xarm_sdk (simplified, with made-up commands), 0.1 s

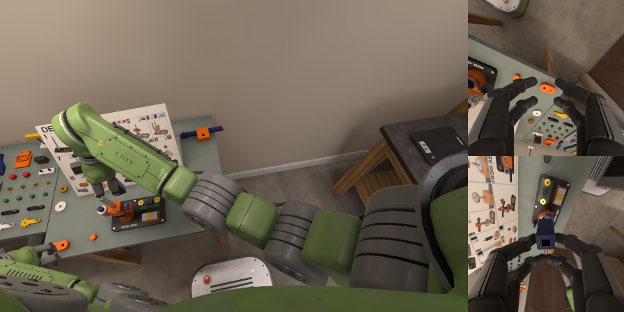R 408 301 249, -7 25 -97, -96 -28 0, 22, tips 18 -19 146, 18 19 146, -18 5 142, -18 -7 142. L 255 520 132, 16 8 -98, -45 89 0, 27, tips 18 21 146, 18 -22 146, -18 -22 146, -18 21 146. Base. Camera 97 -10 862, 48 -9 -87, -19 -98 0
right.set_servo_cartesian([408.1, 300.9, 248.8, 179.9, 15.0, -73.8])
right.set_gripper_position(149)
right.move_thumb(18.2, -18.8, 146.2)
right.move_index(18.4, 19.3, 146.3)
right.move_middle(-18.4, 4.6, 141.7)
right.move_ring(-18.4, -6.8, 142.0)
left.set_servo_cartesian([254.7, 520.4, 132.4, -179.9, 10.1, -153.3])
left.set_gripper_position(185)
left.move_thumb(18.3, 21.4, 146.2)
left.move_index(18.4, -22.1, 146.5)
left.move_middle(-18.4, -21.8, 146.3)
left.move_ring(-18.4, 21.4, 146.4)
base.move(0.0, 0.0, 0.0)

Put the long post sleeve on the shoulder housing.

right.set_servo_cartesian([404.6, 341.1, 283.9, 179.9, 15.3, -86.3])
right.set_gripper_position(44)
right.move_thumb(18.2, -2.2, 139.6)
right.move_index(17.4, -5.2, 136.3)
right.move_middle(-18.4, -3.6, 137.6)
right.move_ring(-18.4, 2.7, 137.5)
left.set_servo_cartesian([255.1, 520.5, 132.2, -179.9, 10.1, -153.3])
left.move_thumb(18.3, 21.4, 146.1)
left.move_index(18.4, -22.0, 146.5)
left.move_middle(-18.4, -21.1, 146.0)
left.move_ring(-18.4, 20.9, 146.0)
